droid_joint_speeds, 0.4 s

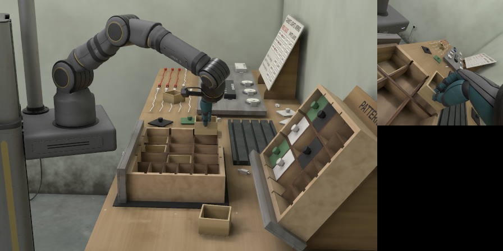R joints 49 46 -2 66 36 94 -125, 412 -269 125, -1 10 -99, 35 93 9, 0, tips 12 35 104, 18 44 105, 3 45 105. Torso joints 530. Base. Camera -85 -1601 593, 30 90 -32, 95 -31 1

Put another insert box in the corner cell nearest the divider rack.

[0.01, 0.07, 0.01, -0.06, 0.01, 0.02, 0.01, 1.00, 0.000, 0.000, 0.000, 0.000, 0.000, 0.000, 0.000, 0.000, 0.000, 0.000, 0.000, 0.000, 0.000]
